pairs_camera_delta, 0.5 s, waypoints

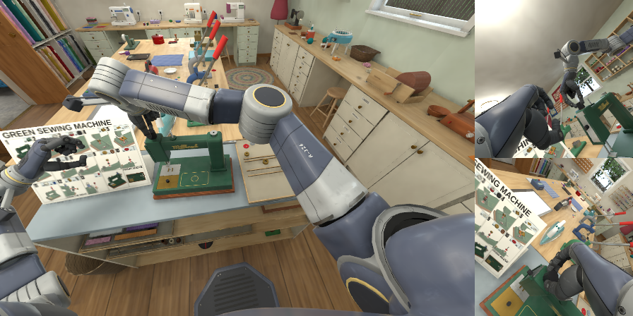R -301 -92 535, -1 64 76, -38 -71 59, 18, tips 16 25 124, 23 56 125, 7 61 125, -10 43 56, -22 42 51. L -450 -21 475, 68 -20 71, -29 81 51, 12, tips 17 -28 106, 17 -66 108, 6 -43 74, -10 -40 66, -21 -39 59. Base. Head -11 50. Camera 624, 0 -64 -77

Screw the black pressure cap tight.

R: position x=+3 y=-1 z=+0 rotation rx=-0.2 ry=+13.6 rz=+15.8 grip=-15 thumb thumb_x=+3 thumb_y=+29 thumb_z=-10 index index_x=-2 index_y=-12 index_z=-5 middle middle_x=-2 middle_y=-16 middle_z=-8 ring ring_x=+0 ring_y=+0 ring_z=+0 little little_x=+1 little_y=-1 little_z=+1 | L: position x=+1 y=+0 z=+0 rotation rx=+0.0 ry=+0.0 rz=+0.0 thumb thumb_x=+0 thumb_y=+0 thumb_z=+0 index index_x=+0 index_y=+0 index_z=+0 middle middle_x=+0 middle_y=-1 middle_z=-1 ring ring_x=+0 ring_y=+0 ring_z=+0 little little_x=+0 little_y=+0 little_z=-1 | base forward=+0 left=+0 turn_left=+0.0
